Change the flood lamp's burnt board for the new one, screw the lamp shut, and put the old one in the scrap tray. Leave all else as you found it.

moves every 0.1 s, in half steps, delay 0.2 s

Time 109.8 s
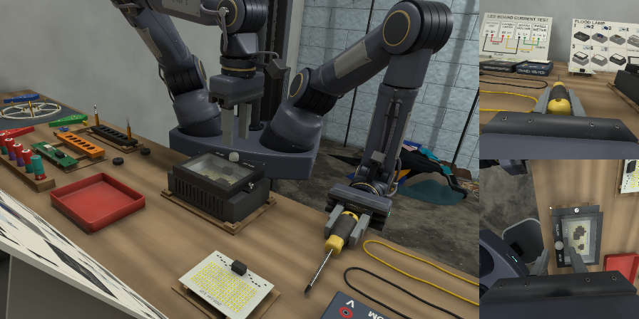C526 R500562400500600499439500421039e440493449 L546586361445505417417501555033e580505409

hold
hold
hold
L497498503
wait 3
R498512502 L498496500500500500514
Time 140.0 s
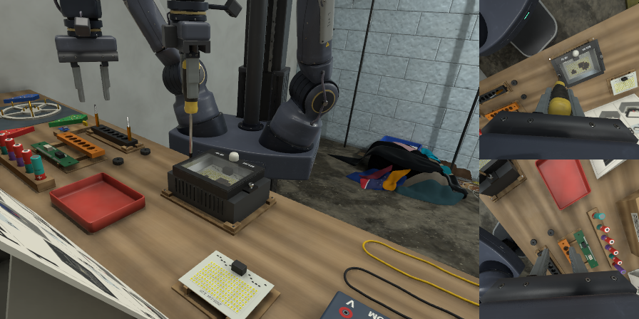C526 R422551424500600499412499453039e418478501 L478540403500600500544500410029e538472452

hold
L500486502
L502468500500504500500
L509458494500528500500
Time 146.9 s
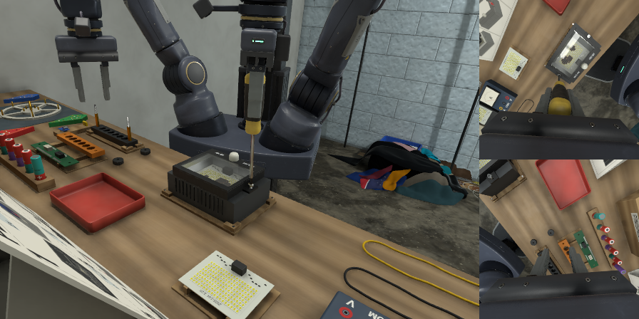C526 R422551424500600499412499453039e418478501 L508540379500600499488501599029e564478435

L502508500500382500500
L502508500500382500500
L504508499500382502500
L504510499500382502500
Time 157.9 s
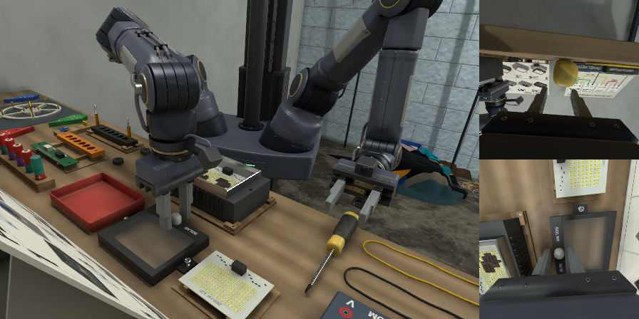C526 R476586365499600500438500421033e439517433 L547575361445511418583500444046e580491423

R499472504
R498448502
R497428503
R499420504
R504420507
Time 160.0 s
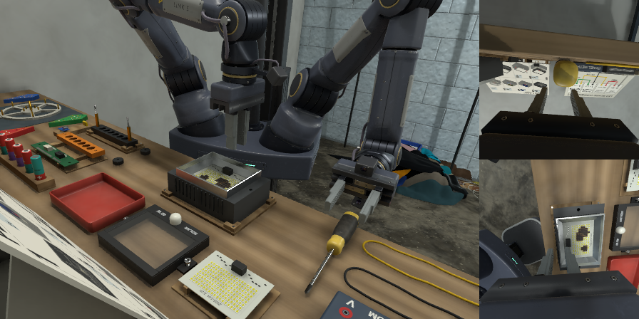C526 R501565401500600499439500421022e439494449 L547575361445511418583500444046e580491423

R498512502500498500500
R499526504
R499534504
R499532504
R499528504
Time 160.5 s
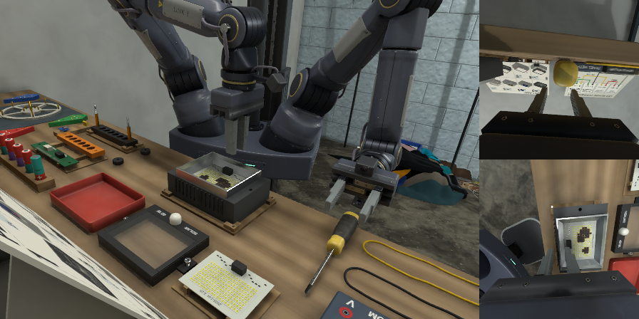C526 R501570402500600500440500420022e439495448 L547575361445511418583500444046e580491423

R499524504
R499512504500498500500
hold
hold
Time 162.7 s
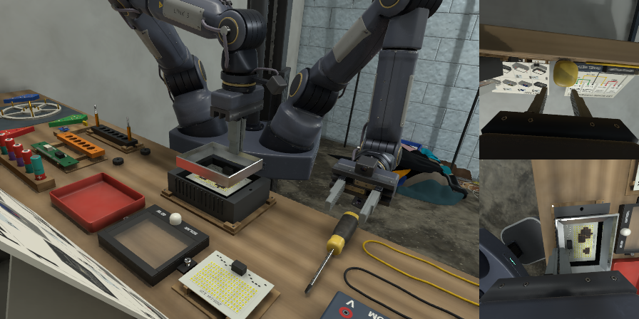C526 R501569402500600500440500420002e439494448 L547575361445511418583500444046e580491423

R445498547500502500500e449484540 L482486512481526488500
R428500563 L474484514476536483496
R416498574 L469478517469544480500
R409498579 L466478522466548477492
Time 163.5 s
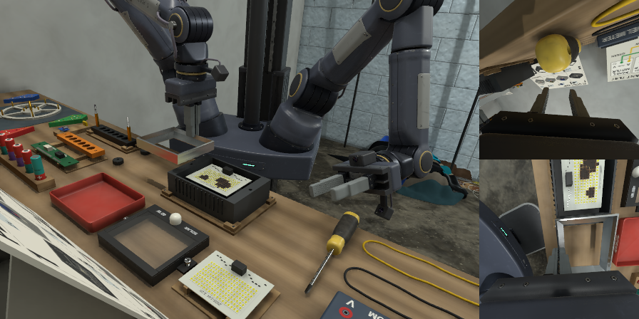C526 R471570427500600500439500421002e419483477 L536568367411506456537456419038e579492422

R483566516502500500500 L470482523464552475500
R495568507 L474486522462550476495
R501554504 L478488521460550478500e475494497
R500534502 L482490520458548478500
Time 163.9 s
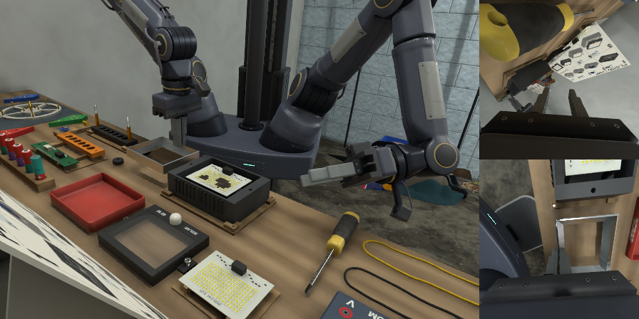C526 R466583431500600502439501421002e416486476 L530564371402517489496431428033e576490422

R498514502 L487494517455544483500
L491496514452544486496
L492500512450544486500
L494502510450544486497
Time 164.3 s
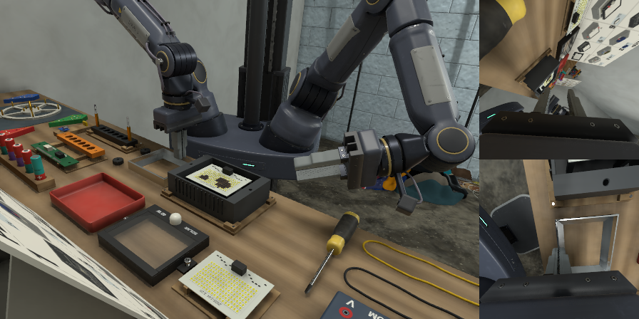C526 R466587431500600501439501421002e416487474 L527563374406531514466415461029e572490421

L496502509452542486500
L496502509450544486500
L495500507452544486500
L495500507450544488496
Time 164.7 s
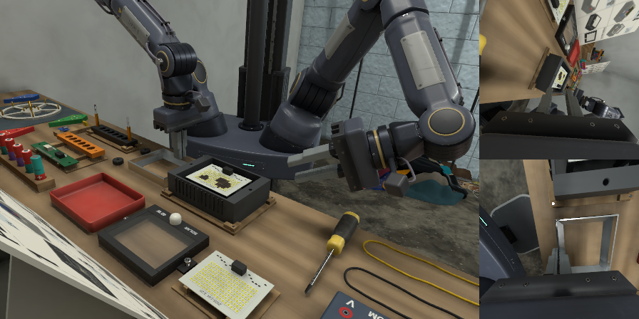C526 R466587431500600501439501421002e416487474 L526564376417549528451413507026e569488422

L493498506452546494500
L491496506455548502500
L488496503457550507500
L486496503459550511496
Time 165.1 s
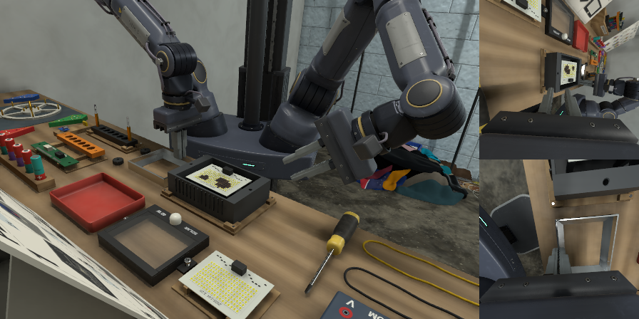C526 R466587431500600501439501421002e416487474 L524564377431564534457426552022e567486424

L484496503460552513500e489502494
L484494503460552513500e487500495
L486494503460552513500
L486494501460552513496
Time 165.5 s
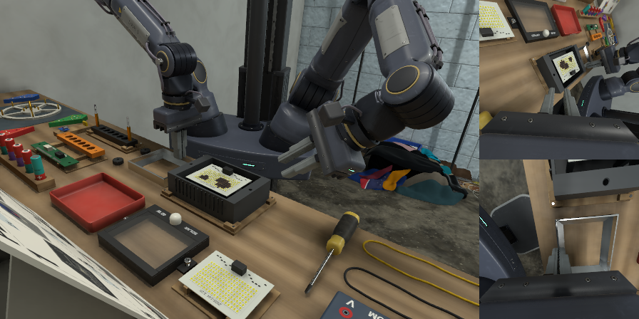C526 R466587431500600501439501421002e416487473 L521563377439569539489444582018e565486423

L486494501460552513500
L485494499460552513500
L485494499458554515500
L486496501460550513497
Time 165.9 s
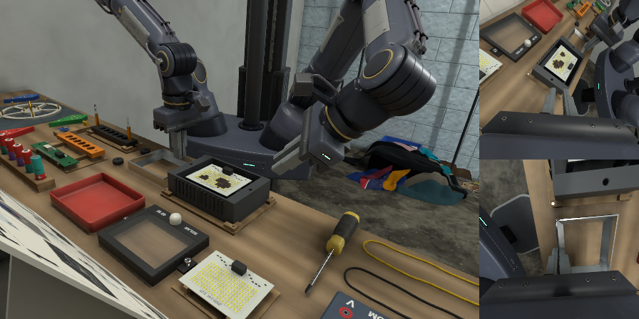C526 R466587431500600501439501421002e416487473 L518562377448576539528472592014e565486424

L486502503466544512507
L483510506473536508500
L474530514485520505500
L469544525
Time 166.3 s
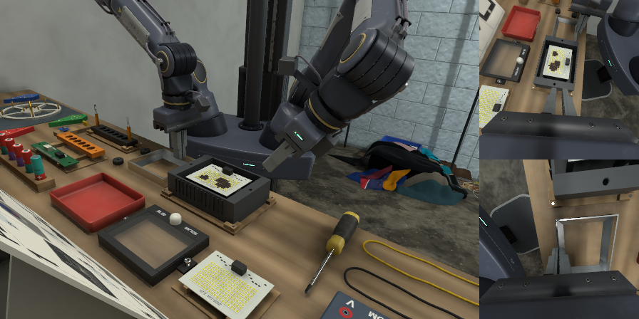C526 R466587431500600501439501421002e416487473 L515563377454581535559498581011e565485425

L473544524
L478534519
L488518511
hold
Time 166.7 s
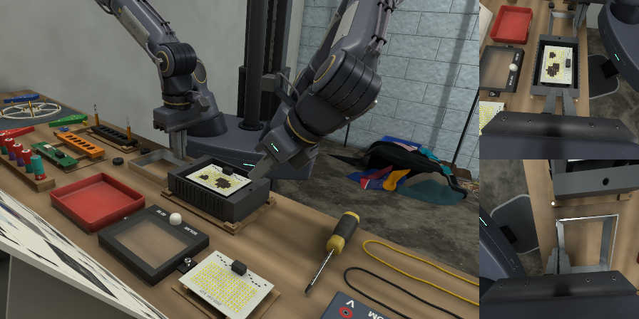C526 R466587431500600501439501421002e416487473 L509571381454582535561500579011e563486423

hold
R500502500500500500514
hold
hold
R500500502
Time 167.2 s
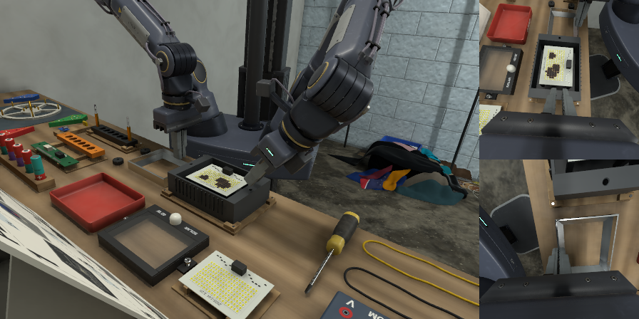C526 R466587431500600501439501421009e416487473 L509572382454582535561500579011e563486423

R502496502
R500480502
R500462502
R500442500
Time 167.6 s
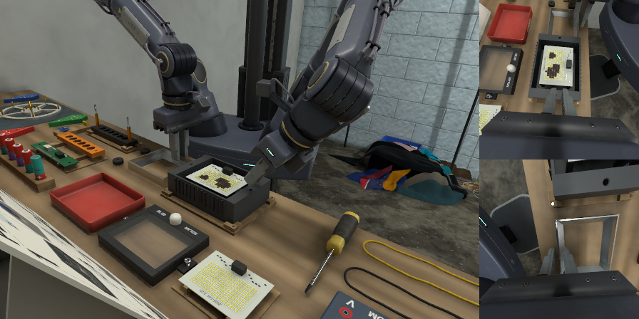C526 R466586431500600502439501421016e416487474 L509572382454582535561500579011e563486423

R502430500
R507430494
R517440484500500500505
R537462463e509512459 L500500502
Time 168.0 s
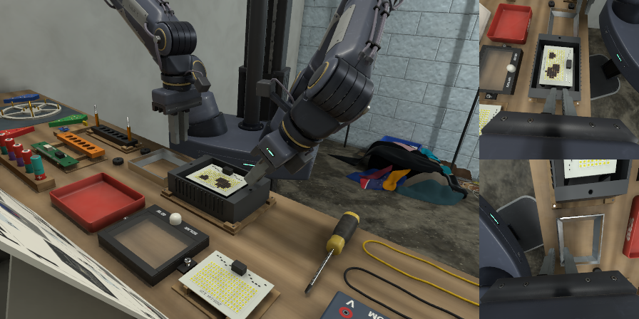C526 R467572430500600501439501421016e417482481 L509572382454582535561500579011e563486423

R555480441e516526423
R568492426498500500500e530532403
R572498419
R574500418
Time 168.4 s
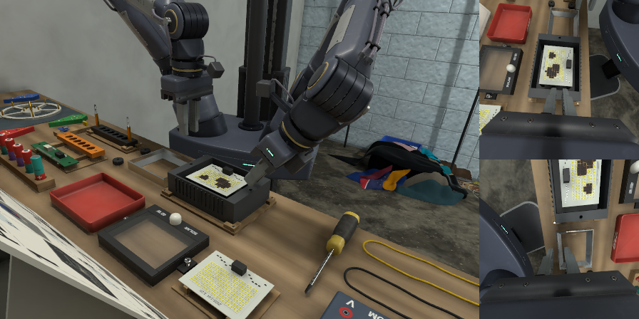C526 R477567419500600501439501421021e422486468 L509572382454582535561500579011e563486423

R574500418498500498503
R568500426
R555504441
R533512464
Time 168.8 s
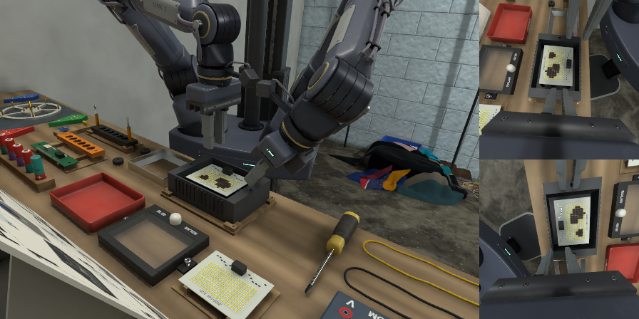C526 R493567402500600501439500421024e434493451 L509572382454582535561500579011e563486423

R515518484
R503512497
R498504500
hold
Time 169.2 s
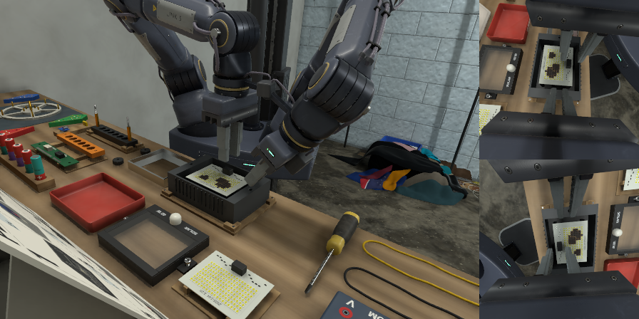C526 R498570397500600500439500421024e439497446 L509572382454582535561500579011e563486423

hold
R498508502498498500500 L498508502
R497520503 L498518502
R497526503 L498520502
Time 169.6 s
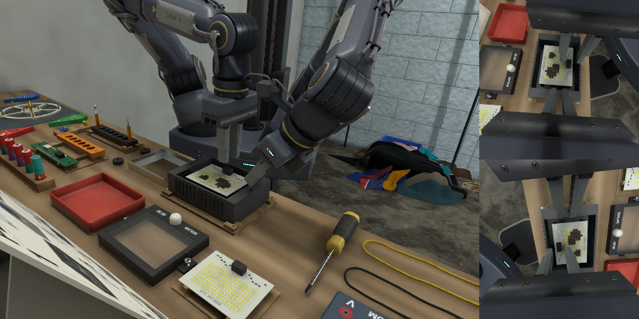C526 R497571397500600499439500421024e439497446 L509573382454582535561500579011e563486423

R497526503 L498514502
R498526502e494516489 L498512502
R498520502
R500510502
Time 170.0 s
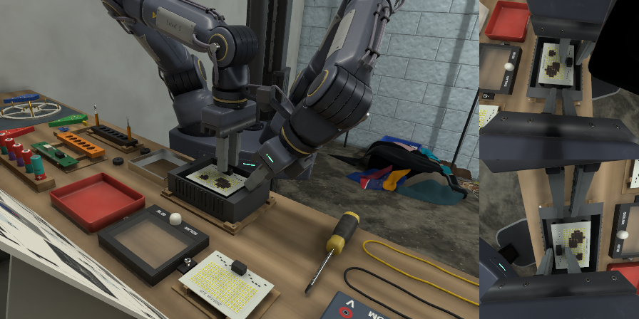C526 R497577397500600499439499420024e438499445 L509575382454581535561500579011e563487422

R500502502
hold
R498498500500500500476
hold
hold
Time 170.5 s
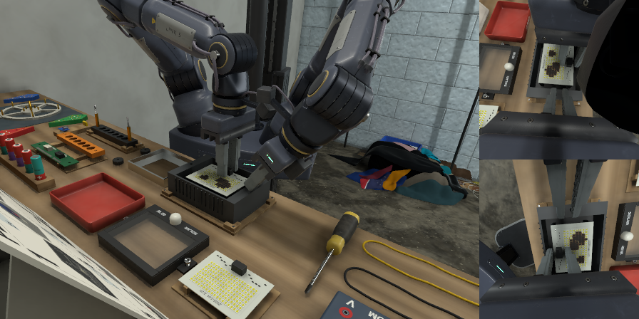C526 R497578397500600499440499420024e438500444 L509575382454581535561500579011e563487422

hold
hold
hold
hold
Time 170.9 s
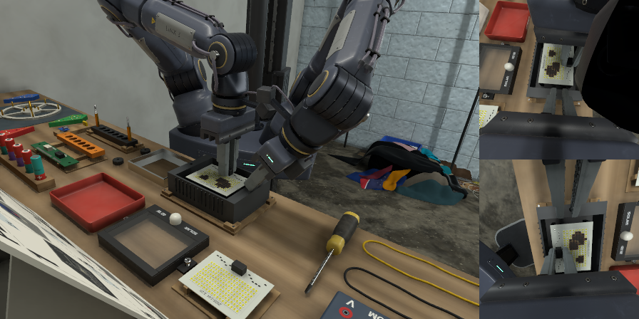C526 R497578397500600499440499420011e437500444 L509575382454581535561500579011e563487422

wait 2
R500494502
R500488502
R498478502
R498472502 L498514502498500498500
R500466502
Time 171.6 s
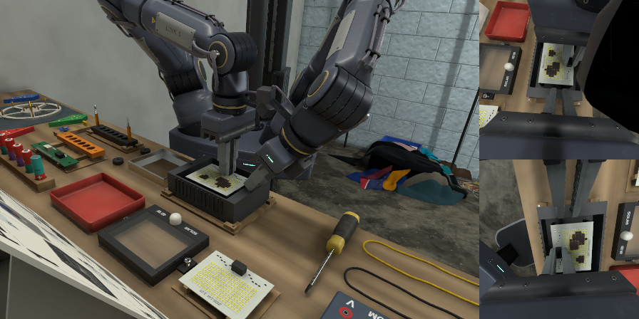C526 R497577397500600499439499420011e437499444 L509575382454581535561500579011e563487422

R500472500
R500482500
hold
hold
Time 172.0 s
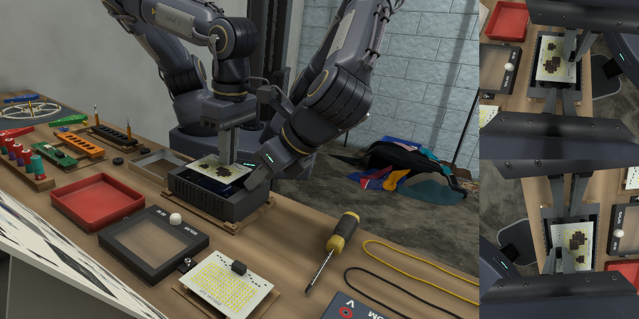C526 R497571397500600499439499420011e438497446 L509575382454581535561500579011e563487422

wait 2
R492490502 L503496497
R481482498 L508480492
R456484493502500498500 L511460485498500498500
R430492491503500497500 L509450474495500495504
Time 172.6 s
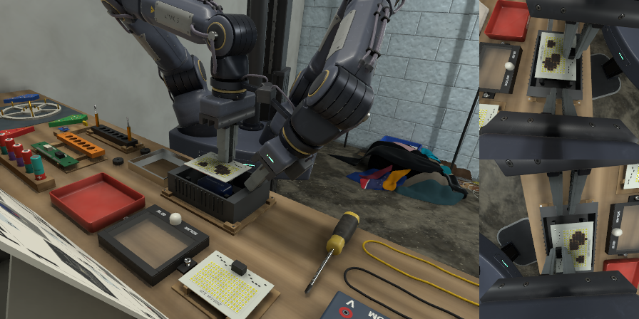C526 R495570397500600499439499420011e437497447 L510573381454582535561500579011e563487422

R405498486503502497500 L496466444486500483500e466502493
R397500486503502497500 L486488415477500470508
R390500485503502497500 L477498396472500463500
R394500484504500499500e450514517 L476502389469500462504
